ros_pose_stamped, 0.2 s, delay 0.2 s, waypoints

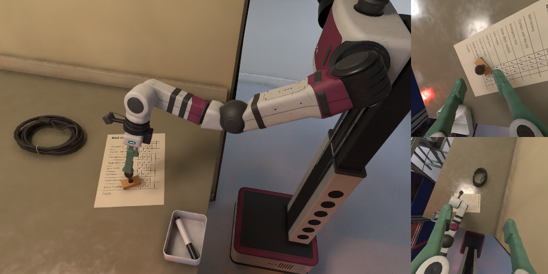R 513 59 638, 50 10 -86, 4 -99 -9, 100. L 604 268 121, 18 21 -96, 11 -98 -19, 55. Camera 347 746 812, 6 -66 -75, -99 -16 6
right_pose: {position: {x: 0.5129, y: 0.0594, z: 0.6380}, orientation: {x: -0.964, y: -0.008, z: -0.261, w: 0.050}}
right_gripper: {position: 0.1000}
left_pose: {position: {x: 0.6042, y: 0.2675, z: 0.1210}, orientation: {x: -0.989, y: -0.047, z: -0.098, w: 0.099}}
left_gripper: {position: 0.0553}

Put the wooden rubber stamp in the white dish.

right_pose: {position: {x: 0.5131, y: 0.0592, z: 0.6382}, orientation: {x: -0.965, y: -0.010, z: -0.258, w: 0.051}}
left_pose: {position: {x: 0.6073, y: 0.2701, z: 0.1069}, orientation: {x: -0.990, y: -0.044, z: -0.097, w: 0.098}}
